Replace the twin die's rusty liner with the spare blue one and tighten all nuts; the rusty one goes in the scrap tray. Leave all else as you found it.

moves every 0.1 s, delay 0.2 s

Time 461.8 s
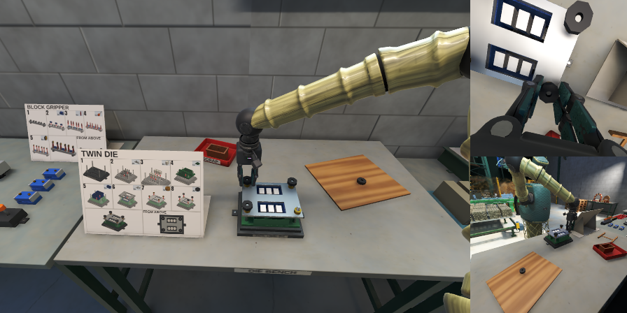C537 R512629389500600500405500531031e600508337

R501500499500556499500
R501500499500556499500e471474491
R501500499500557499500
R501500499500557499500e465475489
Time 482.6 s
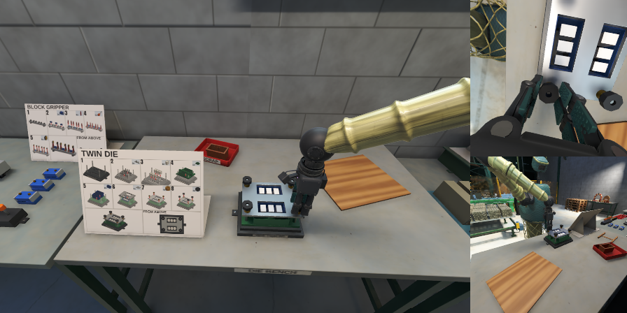C537 R552628357500600500519500598045e636503305

R499500500500486500500e504505502
R499500500500465500500e510512502
R500500500500452500500e513517501
R500500500500448500500e513518501
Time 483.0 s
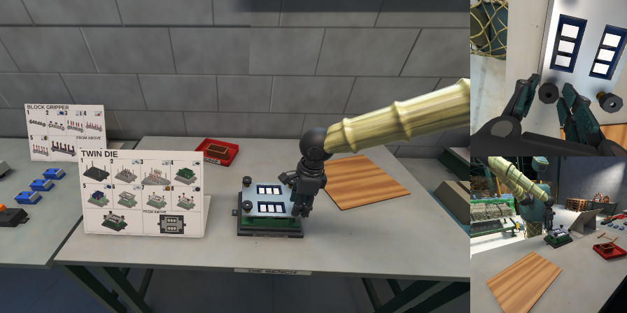C537 R552628358500600500504500600045e638506306

R500500500500447500500
R499500500500447500500e510515502
R499500500500447500500
R500500500500448500500e510515501
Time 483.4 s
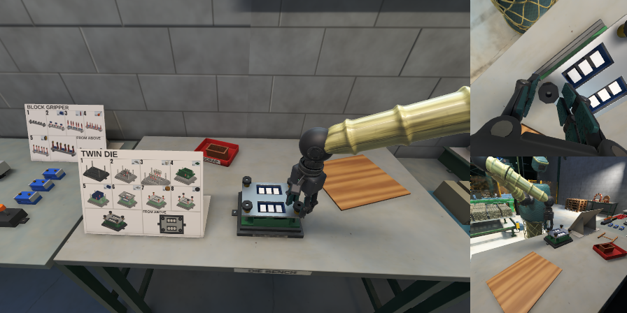C537 R552628358500600500426500567045e643513306

R500500500500448500500
R499500499500448500500e508514501
R499500499500447500500
R500500500500447500500e508513500
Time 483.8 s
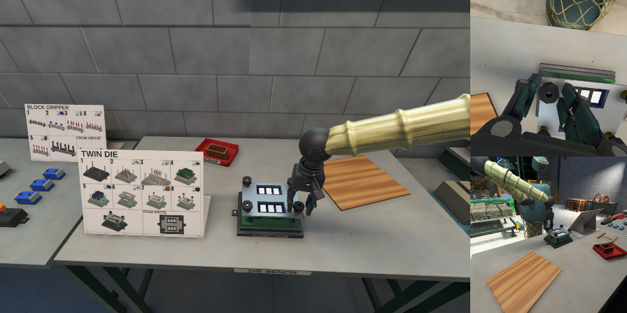C537 R552628358500600500400500505045e646518306

R500499500500448500500
R499500500500448500500e506511501
R499500500500447500500
R499500500500447500500e505511501
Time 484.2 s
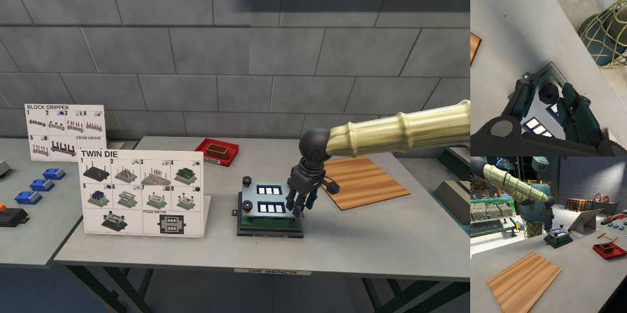C537 R552628357500600500426500433045e649523306

R499499500500448500500
R500500500500448500500e505510500
R500500500500447500500
R500500500500447500500e504510500
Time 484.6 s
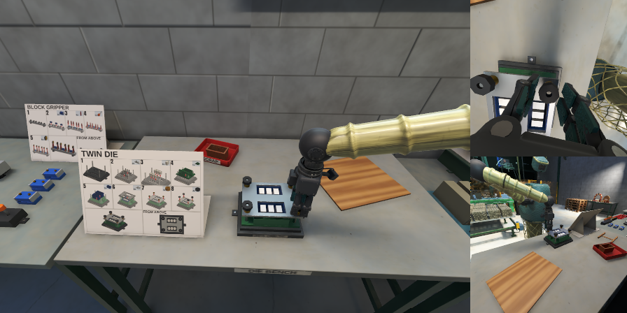C537 R551628358500600500495500400045e651527307

R499499500500447500500
R499500499500448500500e504509501
R499500500500448500500
R500500500500448500500e503509501
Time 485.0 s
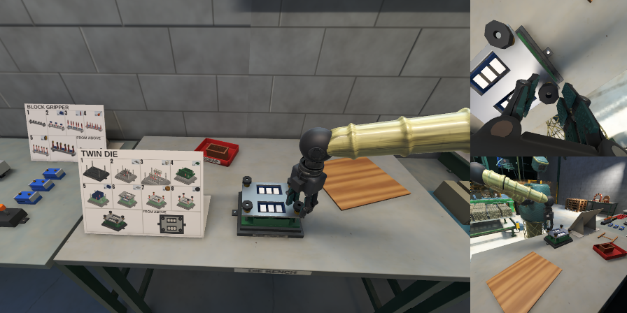C537 R551628358500600500568500426045e653531307

R500500500500447500500
R500500499500447500500e504508499
R499499500500448500500
R499499500500453500500e502507501
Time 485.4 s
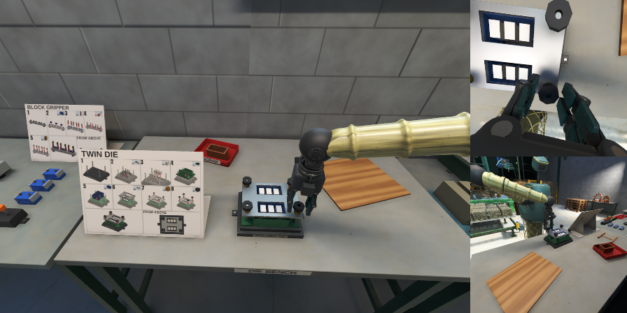C537 R552628357500600500600500496045e654534307

R499500500500465500500
R500501500500480500475
R500500500500491500500
hold
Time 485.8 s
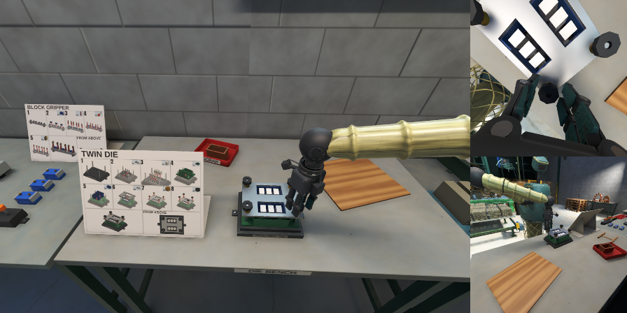C537 R552628357500600500584500554045e655536307

hold
R500499500500509500500
R500499500500528500500e499497499
R500499500500544500500e497497500
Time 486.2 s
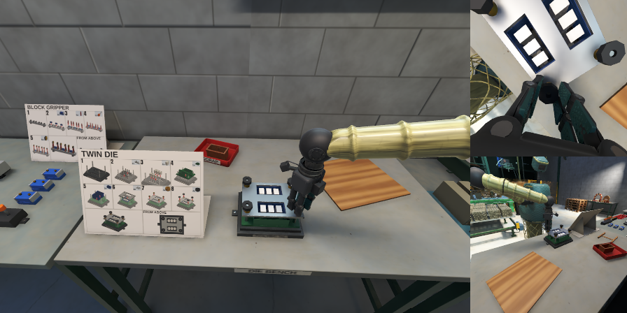C537 R552628357500600500583500556031e655536307

R500499500500551500500
R500499500500551500500e497494500
R500499500500551500500
R500499500500551500500e497494500
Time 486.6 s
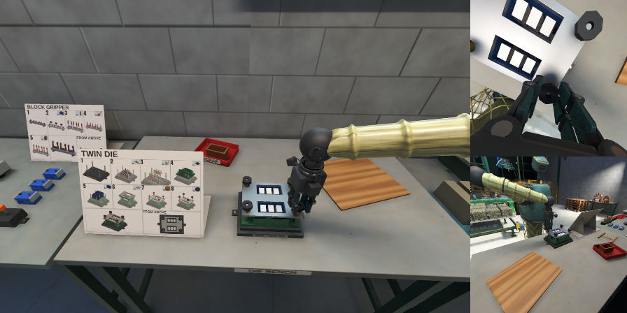C537 R552628357500600500600500495031e654533307

R499499500500551500500
R499499500500551500500e496493500
R499499500500552500500
R500499500500552500500e497493499
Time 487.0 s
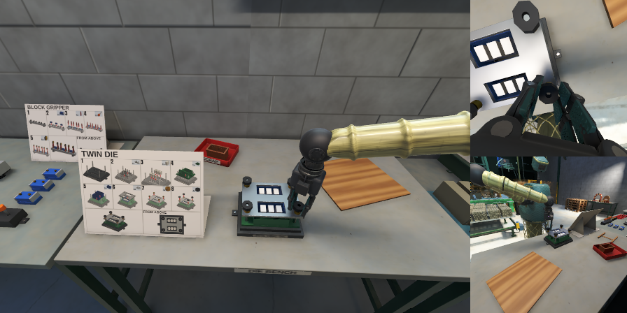C537 R551629357500600500569500428031e652530307

R500499500500551500500
R500499500500551500500e495493500
R499499500500551500500
R499499500500551500500e496492500
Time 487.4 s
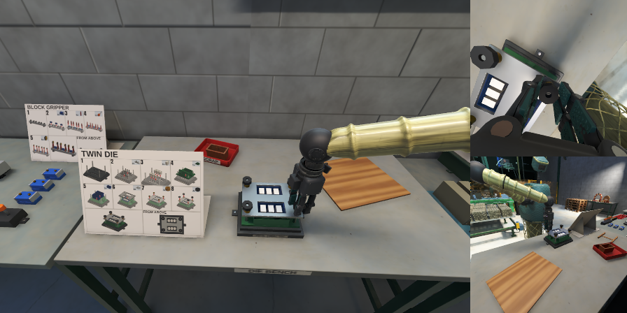C537 R552628357500600500490500401031e651527307

R499499500500551500500
R500499500500551500500e495491499
R500499500500551500500
R500499500500552500500e494490499
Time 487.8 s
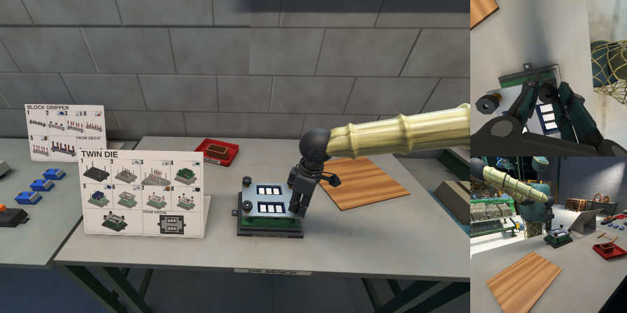C537 R552629357500600500424500435031e649523307

R500499500500551500500e494489499
R500499500500552500500e494490499
R500499500500553500500e493489499
R500499500500554500500
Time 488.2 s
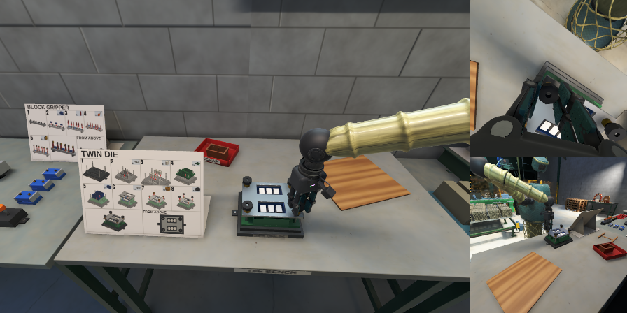C537 R552628357500600500400500496031e647518306

R500499500500554500500e491486499
R500499500500554500500e491487499
R500499500500553500500e490486499
R500499500500553499500e488484499
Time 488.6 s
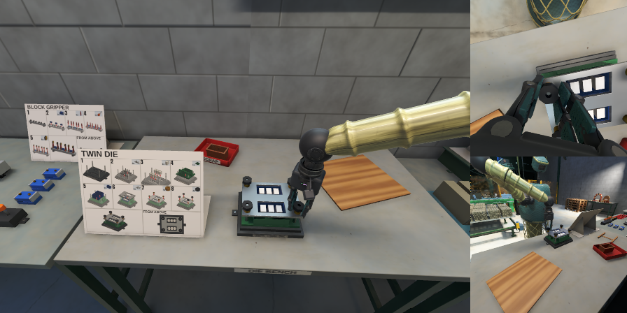C537 R552629357500600500428500569031e643512306

R500499500500554499500
R501499500500549500500e488483498
R501499500500530500500
hold
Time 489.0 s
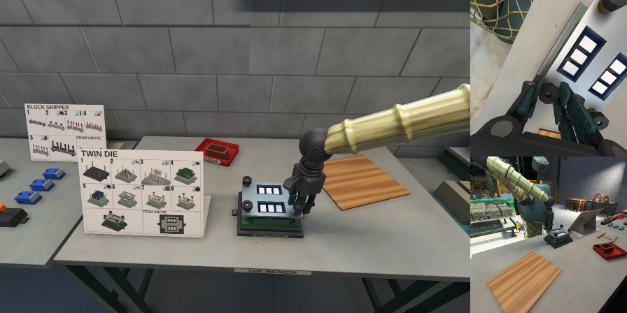C537 R551628357500600500498500600031e638505305

hold
R500499500500500499514
hold
R500499500500499500500
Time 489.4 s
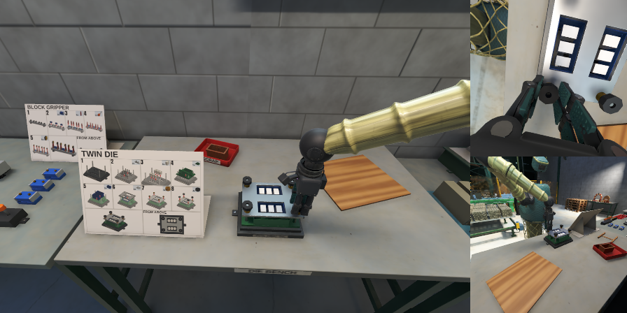C537 R551629357499600500516500599031e637504306

R500500500
hold
R500500500500486500500e505507500
R499500500500464500500e511514501
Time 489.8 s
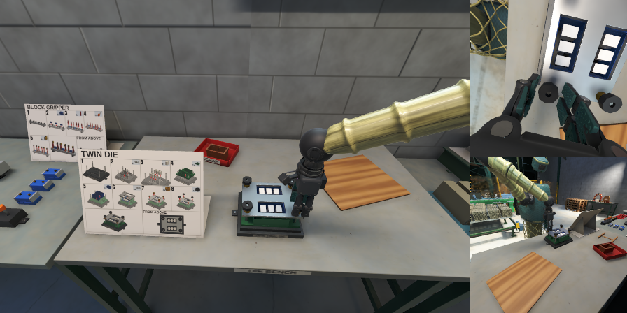C537 R552629358500600500515500599045e637504305

R500500499500450500500e512518502
R500500500500447500500e512517502
R499500500500448500500e511516501
R499500500500448500500e508515502
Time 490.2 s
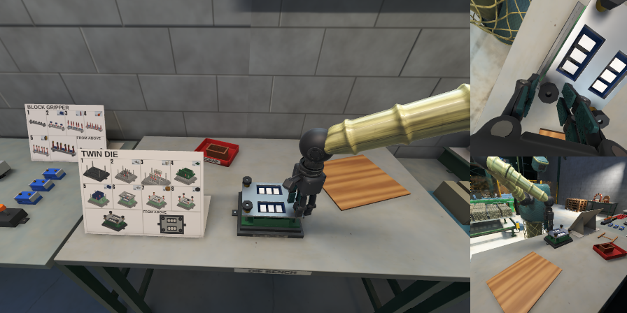C537 R552628357500600500462500592045e642511306

R499500500500448500500e509515501
R500500500500448500500
R500500500500448500500e508513501
R499500499500448500500
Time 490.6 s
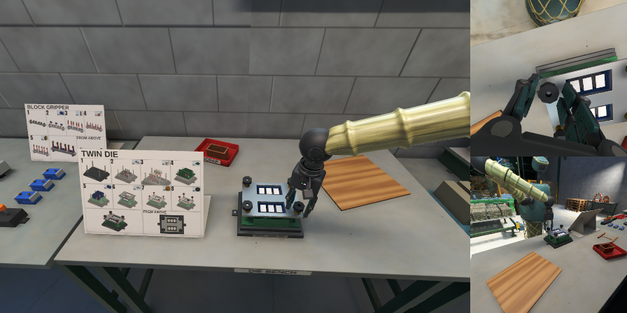C537 R552628358500600500405500530045e645516306

R499500499500449500500e507513501
R499500500500448500500
R500500500500448500500e506512501
R500499500500448500500
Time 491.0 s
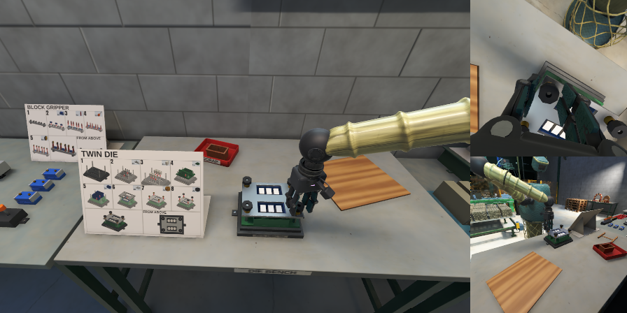C537 R551628357500600500411500455045e648521306

R499499500500448500500e505511501
R499500500500448500500
R500500500500448500500e505510500
R500500500500448500500
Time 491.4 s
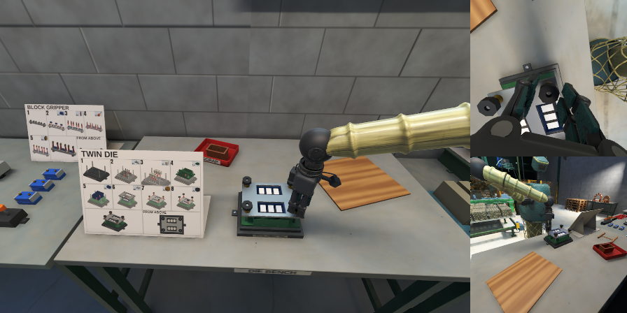C537 R552628357500600500468500405045e651526307

R500500499500448500500e504510501
R499499500500449500500
R499500500500449500500e503509501
R499500500500448500500
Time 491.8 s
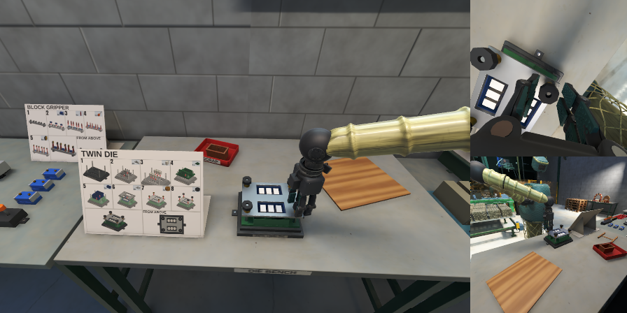C537 R552629357500600500544500410045e652530307

R500500500500448500500e504509500
R500500500500448500500
R499500500500448500500e503508501
R499500500500448500500
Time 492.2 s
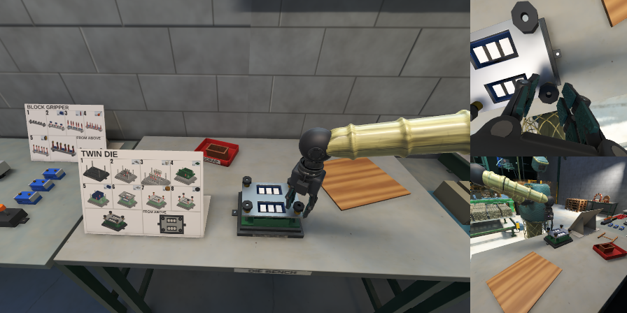C537 R552628358500600500591500457045e654533307

R500500499500448500500e503508500
R500499499500452500500
R499500500500464500500
R499500500500477500475
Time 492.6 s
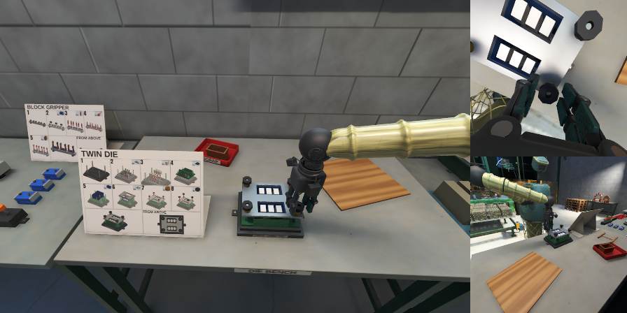C537 R552628357500600500592500540045e655536307

R499500500500489500500
hold
hold
R500500500500505500500e501503500
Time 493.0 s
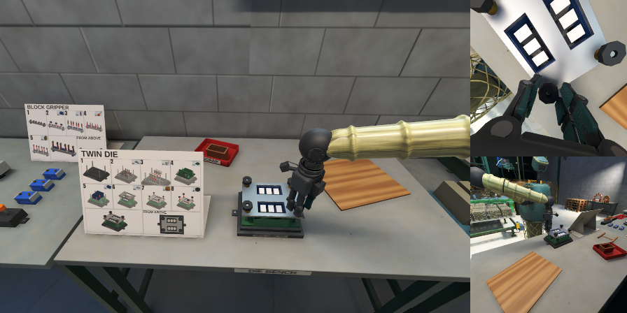C537 R552629357500600500581500559031e655536307

R500500500500523500500e500501500
R500500500500542500500
R500500500500550500500e498494499
R500500500500551500500
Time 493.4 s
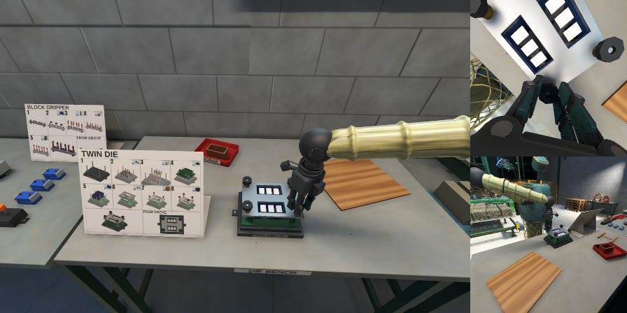C537 R552629357500600500595500530031e654535307

R500500500500552500500e498495500
R500500500500552500500
R500500500500551500500e498494499
R499500500500551500500
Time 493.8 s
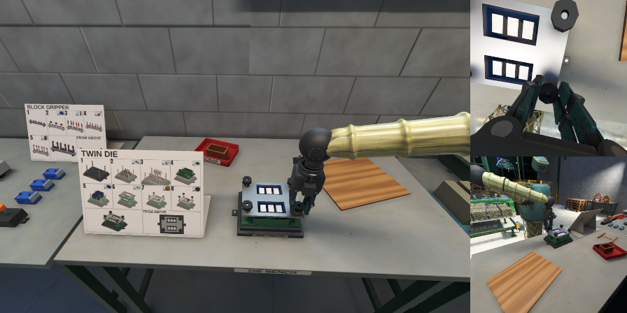C537 R552629357500600500593500464031e653532307

R499500500500552500500e498492499
R499500500500552500500e498494500
R499500500500551500500
R500500500500551500500e496492499
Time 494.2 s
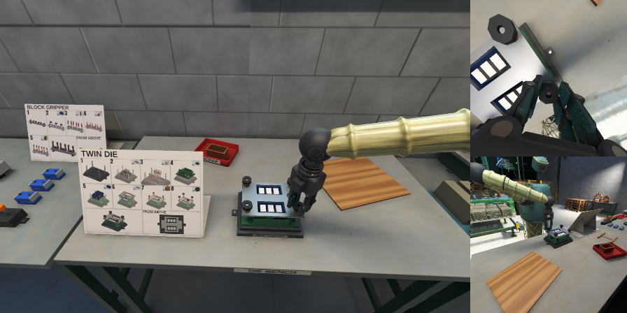C537 R552629357500600500542500409031e652529307

R499500500500551499500e497493500
R499500500500552499500
R500500500500552500500e494491500
R500500500501551500500
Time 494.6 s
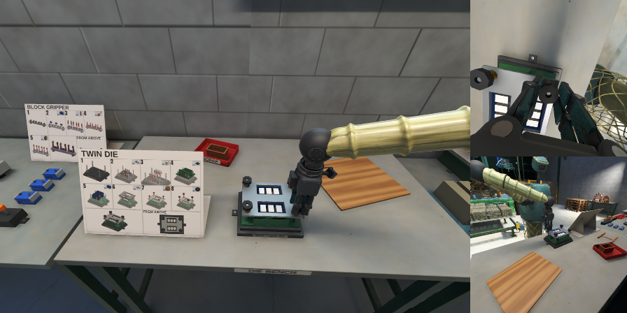C537 R551629357500600500458500409031e650526307

R500500500500551499500e495490500
R500500500500552499500
R500500500500552499500e494490500
R500500500500551499500
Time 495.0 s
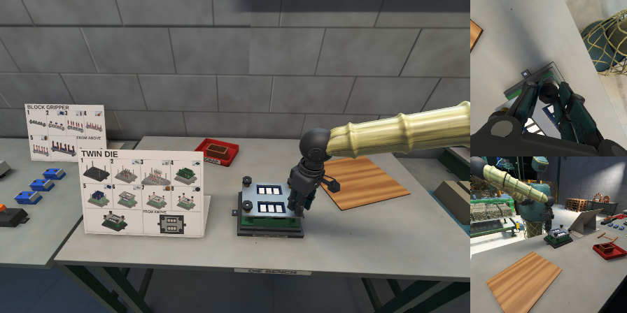C537 R552629357500600500407500464031e648521306

R500500500500551499500e493488500
R500500500500551499500
R500500500500552499500e491487500
R500500500500552499500
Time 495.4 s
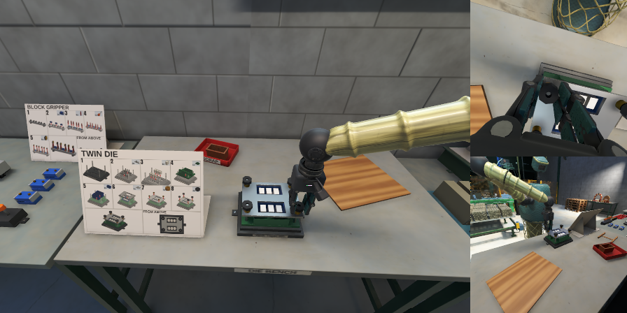C537 R552629357499600500404499529031e645516306

R500500500500552499500e490485500
R500500500500553499500e489485500
R500500500500554499500
R500500500499553499500e486482500
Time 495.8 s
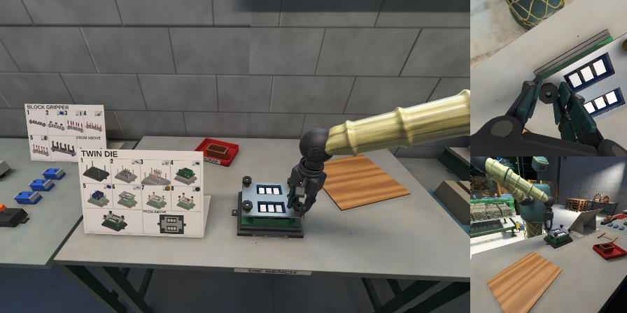C537 R551629357499600500461499592031e642511306

R500500500499538499500
R501500500499517499500
hold
hold
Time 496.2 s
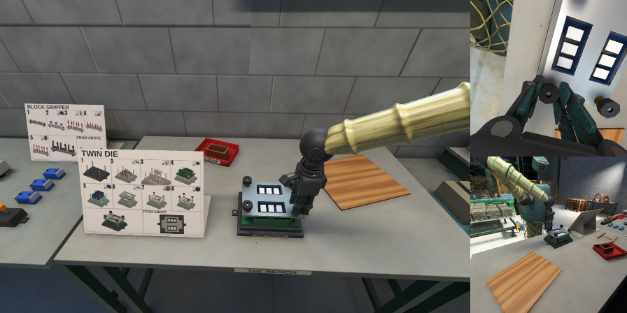C537 R551629357499600500514500599031e638505305

R501500500499500499514
hold
hold
R499500500500499500500
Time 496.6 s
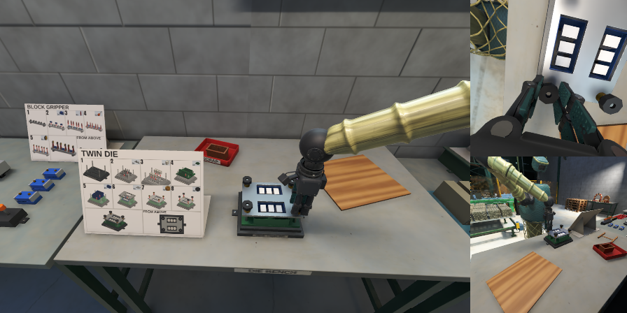C537 R552629357500600500515500599036e637505305

R499500500500493500500
R500499500500473500500e509511501
R500499500500455500500e513517501
R500500500500447500500e512518502
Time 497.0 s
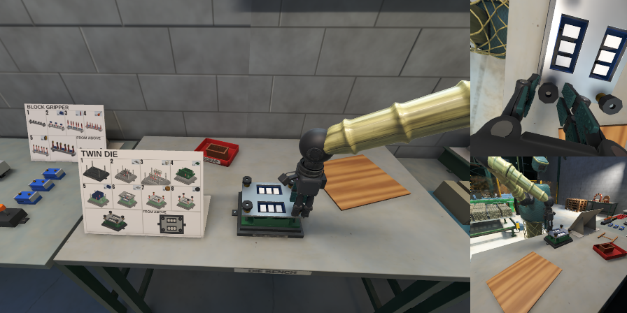C537 R552629358500600500498500600045e639507306

R499501500500447500500
R498500500500448500500e510515502
R499499499500448500500
R500500499499448500500e509515501
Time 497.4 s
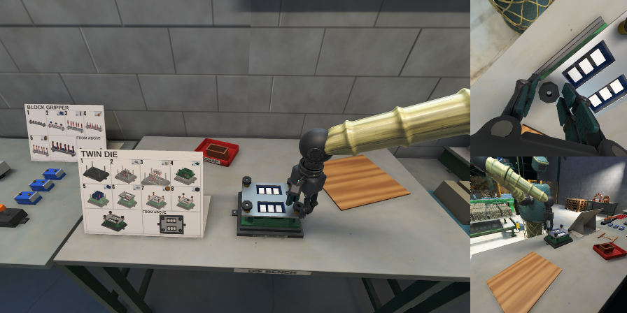C537 R552629358500600500435500576045e643514306

R500500500500448500500
R499500500500449500500e507513501
R499499500500448500500
R500500500500448500500e506512501
